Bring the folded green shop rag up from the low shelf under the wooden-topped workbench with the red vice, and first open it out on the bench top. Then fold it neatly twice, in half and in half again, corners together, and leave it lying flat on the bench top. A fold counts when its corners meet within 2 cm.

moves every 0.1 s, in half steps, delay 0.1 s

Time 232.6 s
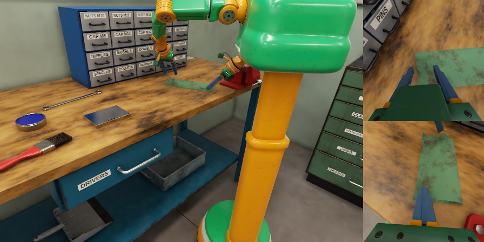C528 R536601523436574518528500596000e625548513 L489589551522582553595495469050e486509478

L537522531503500508500
L533522524503500505500
L520524508
L507522493501500502500
L500516481
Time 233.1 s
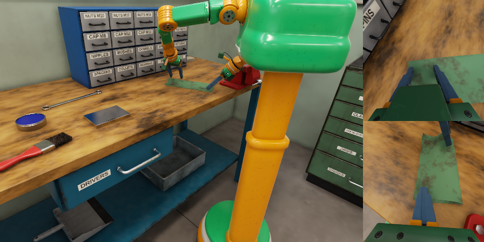C528 R536601524436574518528500596000e625548513 L496595557518582554595500469050e487517482

L497512478
L495508474
L492504474
L491500472
L490500473
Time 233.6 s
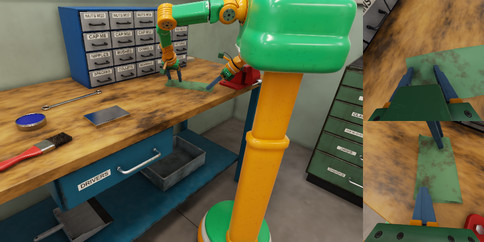C528 R536601524436574518528500596000e625548513 L494598551518582555595500469050e487516480

L487500477499500498500
L483498485498500497500
L482498490497500495500
L482498498497500492500
L488498500497500492500
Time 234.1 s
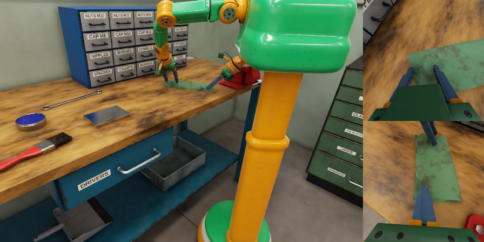C528 R536601523436574518528500596000e625548513 L490598547521582553595497468050e487513479

L493498500499500496500
hold
L502500499500500500500
hold
hold
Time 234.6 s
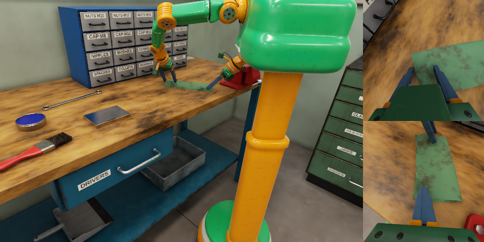C528 R536601523436574518528500596000e625548513 L488598547524582553595493468050e487515479

R503500498 L501496497500498500500
R503494498 L501492497500496500500
R503484498501502502500 L500488493500494500500
R506474498 L500484488500490500500
R511458498502502503500 L501488483500486500500
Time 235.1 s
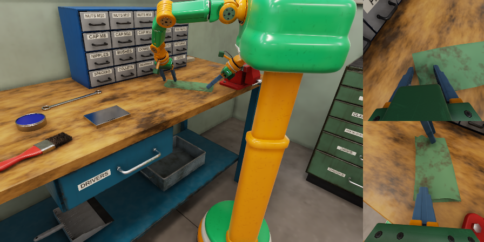C528 R536598523436574519528500596000e625548513 L487596546522582554596493472050e487513479

R514444500503504508500 L500494478500484500500
R514438503504504509500 L500504478500486500500
R512438507505506511500 L500512481498490501500
R507450507504506509500 L498512487498494501500
R503466505503504508500 L500510493
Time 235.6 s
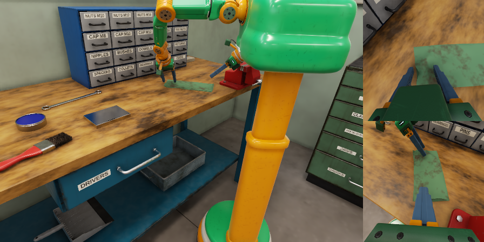C528 R539584525431569524532500595000e631546516 L487597542515582555598493484050e486508477

R501484502
hold
R502498499
hold
L502500496
L502504496
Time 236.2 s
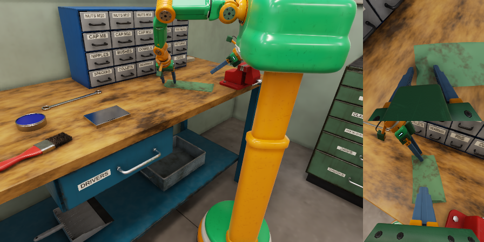C528 R539580525430567525533500594000e632546516 L487598542515582555598493484050e486509477

L502508499
L502510499
L503510498
L503508498
L503508498500500500493
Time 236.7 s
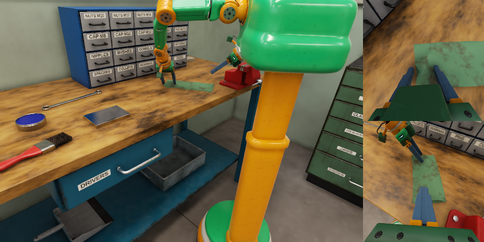C528 R540580525430567525533500594000e632546516 L487599542514582556599494484050e486510478

L505506497
L512504497499502496491
L516504495
L518504495499502496490
L521504496498502494490
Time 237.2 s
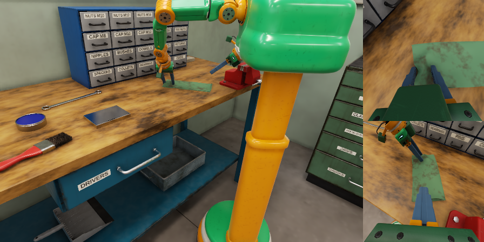C528 R539580525430567525533500594000e632546516 L487599542514582556598494484028e486510478

R503500498 L515504497498500494493
L511504498498500494500
L508504497499500496493
L509504496498502494500
L509504496498502494493
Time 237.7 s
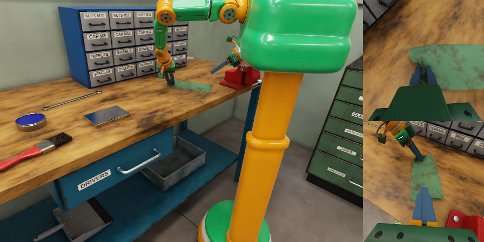C528 R539581525430567525533500594000e631546516 L490599541518581555598489484014e486511478

L512504497499500491493
L509504496499500491500
L508504495498500494495
L509504496501500497500
hold
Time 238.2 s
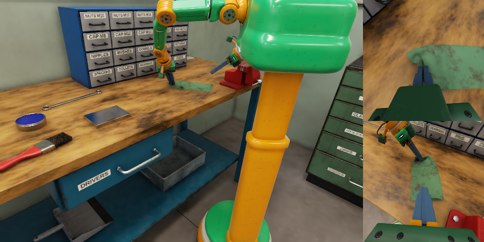C528 R539580525430567525533500594000e631546516 L491599541523581554597483484003e486511478

L507504496
hold
hold
hold
L503498498499500498500
L503492498
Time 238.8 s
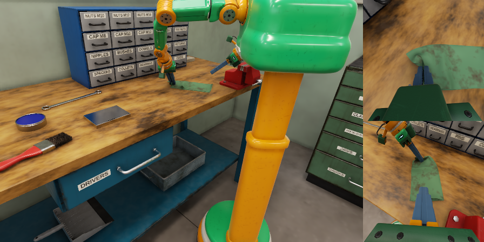C528 R539580525430567525533500594000e631546516 L492599541523581554597483483003e486511478

L502486499501500497500
L502478499501498497500
L502476499499498496500
L500476500499500496500
L500482500501500497500
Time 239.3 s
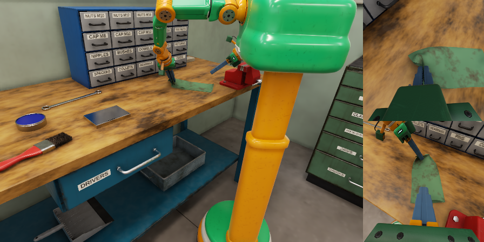C528 R539580525430567525533500594000e632546516 L492595541525581553597480484003e486508477

Re497500499 L500488500e500500493
hold
hold
hold
L503498498
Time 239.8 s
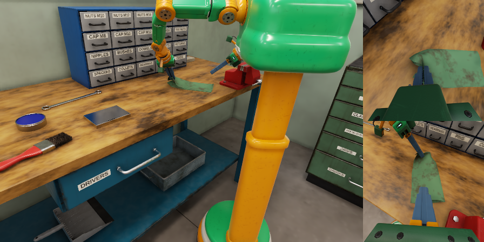C528 R539580525430567525533500594000e632546516 L491593541526580554597479484003e486507475

R503500501 L503496498
R504508507499504498500 L505492497
R505520516497508495500 L511484495500502500500
R507532529493514490500 L517474493502506499500
R511542538494518487500 L526466492502508499500
R511546538494518487500 L533462492503508501500
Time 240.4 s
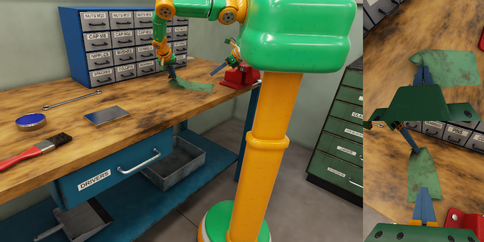C528 R540585529434570527539501592000e630546516 L493589540527580553596479483003e486505474

R509542532496514491500 L538462492504508502500e504476481
R507538524497512492500 L544464490504510502500
R505534516498508494500 L546470489504512502500
R504528509498504497500 L550476489506514501500
R503524505499502498500 L551482490507516500500
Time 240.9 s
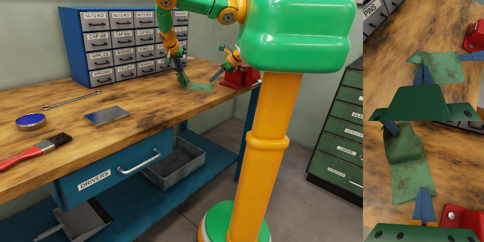C528 R541596538445577531550500587000e625547514 L503580538529580553595483474003e488496470

R503518501 L553490489507516500500
R502512499 L554496488507516500500
R501506497 L553504486506516498500
R502502496 L549510487503516498500
L538510492503512498500
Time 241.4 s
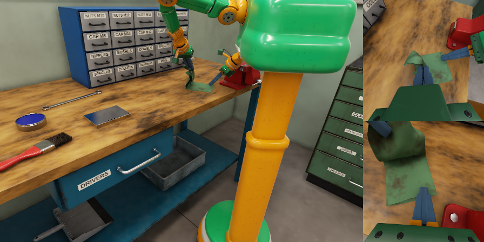C528 R541601539445578532550500586000e624548513 L516578535535577553591486460003e488495469

L526508492502508499500
R502500499 L514502496
hold
hold
hold
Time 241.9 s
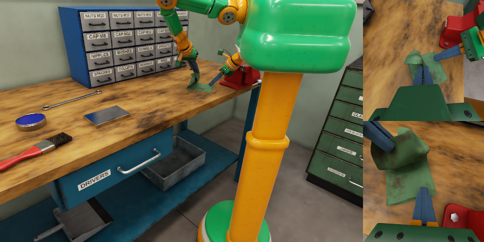C528 R541601538445578532550500586000e624548513 L522580534539576552588486455003e488497470

L506502498503500501500
L512506497504498502500
L518508495503496505500
L523510495503496505500
R502502499 L527514494504496507500
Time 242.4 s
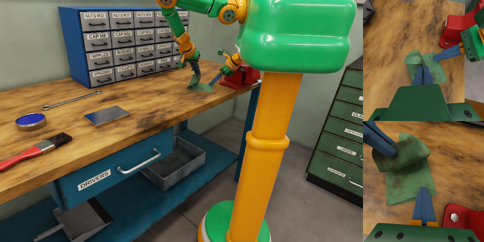C528 R541601538446578532550500586000e624548513 L524582533536576554589489456003e488496473

L527516494507494507500
L524518493507494507500
R503502498500502500500 L522520493504494507500
L521522491504494507500
L521522491504494507500
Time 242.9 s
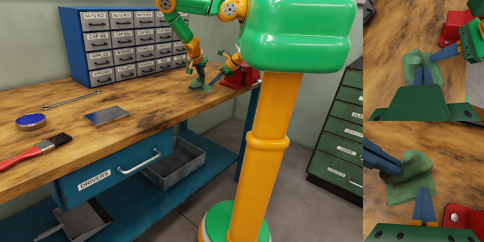C528 R541601538446578532551500586000e624548513 L530587532529575560592496461003e487501479

L517522493503496505500
L514522496
L509520496
L507512496
L505506497499500503500
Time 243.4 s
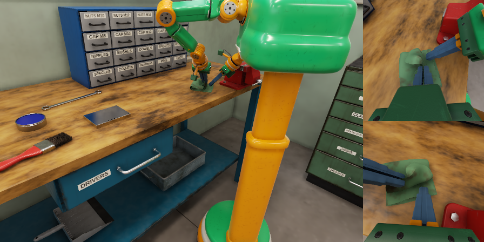C528 R541601538446578532551500586000e624548513 L533593531525574562593499463003e486512477

hold
hold
hold
L496490501499500498500
L489482502
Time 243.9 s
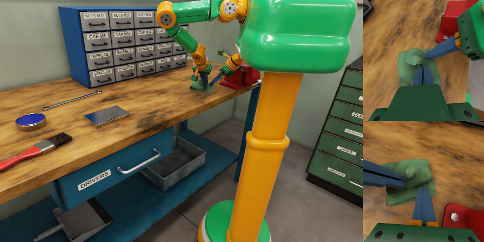C528 R541601538446578532551500586000e624548513 L533593531525574562593500463003e487514477

L478470507498500497500
L470460513497500495500
L463458513494500494500
L456462512491498494500
L448466512491496494500
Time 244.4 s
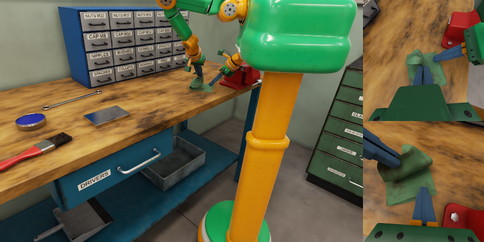C528 R541601538445577532551500586000e624548513 L525584533528576558593494463003e487498480

L444474513492492496500
L443486511492490496500
L441496512492490496500
L439508513494488499500
L443520511494488502500
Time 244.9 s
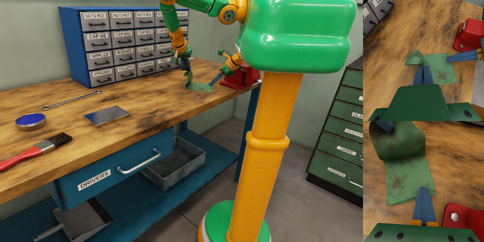C528 R541601538446578532551500586000e624548513 L510579537529579554594486470003e488494471

L448530508495490503500
L454532506498492504500
L463532505499492506500
L471532503500494507500
L475534502500496507500
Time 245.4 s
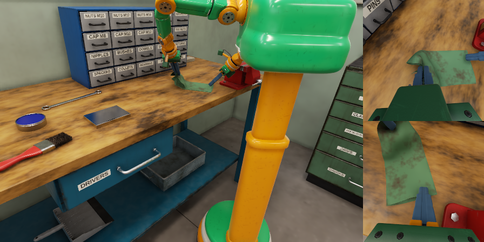C528 R541601538446578532551500586000e624548513 L497587540523581554597487478003e487501472

L478532503502496506500
L479532502502496506500
L484530501500498507500
L490524499
L494516499501500504500
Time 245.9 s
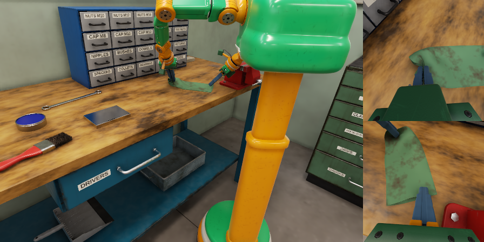C528 R541601538446578532551500586000e624548513 L491596541518582555598491480003e486508475

L499508498
L501502497
hold
hold
L500502500499500503511
L497504499501500504529
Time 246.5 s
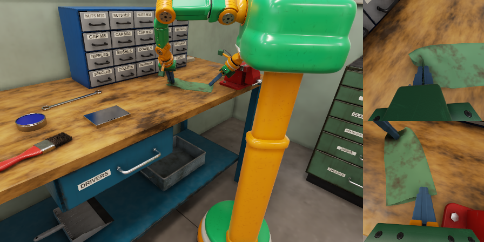C528 R541601538446578532551500586000e624548513 L491597541517582555598493480003e486509476

L493504500501498509500
L487502502503498512521
L482500502504500514500
L481498503503500515513
Re496500501 L478496500502498513500e501492509
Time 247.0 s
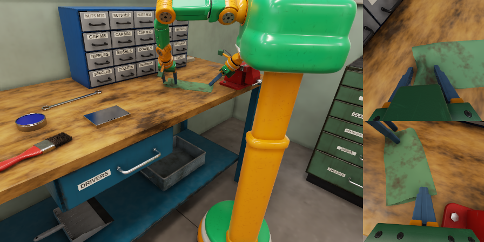C528 R541601538446578532551500586000e624548513 L487598542510582557598501481052e486510476

Re497500499 L482494502502498513500e500486514
Re496500498 L489494502502500511500e501486516
L497494502e502484521
L501498502501500504500e500490519
hold
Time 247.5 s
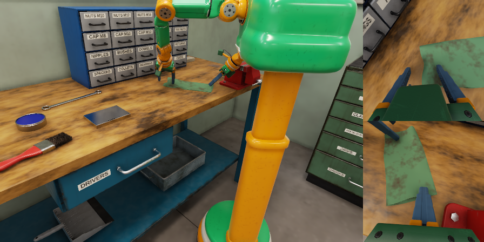C528 R541601538446578532551500586000e624548513 L483597543502581558598511481065e486507479

hold
hold
hold
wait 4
R502494499 L506494498
R502488496 L507486500501500497500
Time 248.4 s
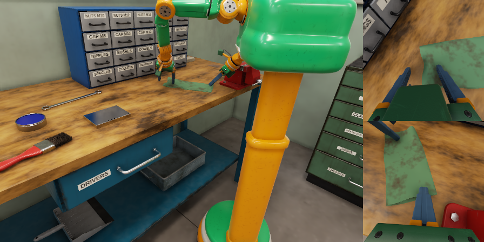C528 R541601538446578532551500586000e624548513 L483597543501581558597512481065e486506480

R503476493500498500500e498500501 L510478501498502494500e498496479
R506468487501496502500e509488513 L514472500498502494500e499498472
R510458475503492505500 L529470497497504492500e500490481
R516448458505486508500 L547466495493504490500e500476493
R519446449505484508500 L562466495493504490500e502470503
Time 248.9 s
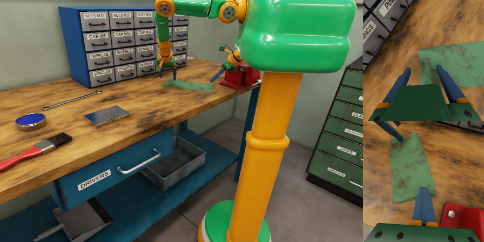C528 R542594536444577531548500588000e627546515 L486592543506582557598507479065e486503477

R519454449505484508500 L573474495493504493500e503482505
R516460451503484508500 L580480498494504494500
R514466452503484508500 L584484497495502496500
R513470451502484506500 L588488495493502497500
R511478459501486504500 L572490496496502501500
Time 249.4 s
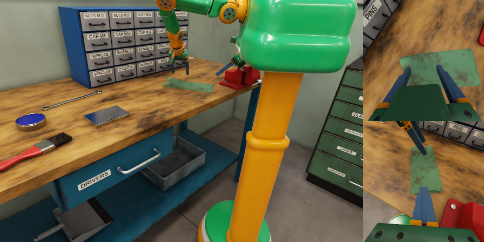C528 R547581523434570525535500594000e636546516 L503585542512585551597500476065e487499475

R508486473502490503500 L550492496
R505494485 L528496496499502498500
L512500497
R501500497
hold
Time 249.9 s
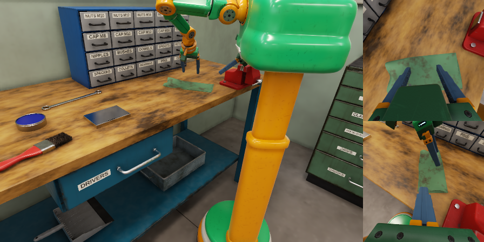C528 R548578517430568521528499596000e639546515 L514583541512587548597500476065e486503476

hold
L502508496502500499500
L501520494
L499536491504500499500
L500548488506500498500
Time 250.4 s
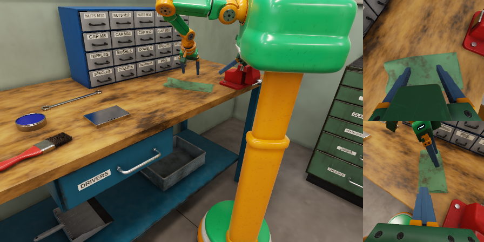C528 R548578517430569521528499596000e639546515 L514586541513586549597500475065e486504476

L500546488506500498500
L502540492
L503528493
L501516494500500500500
L502506496
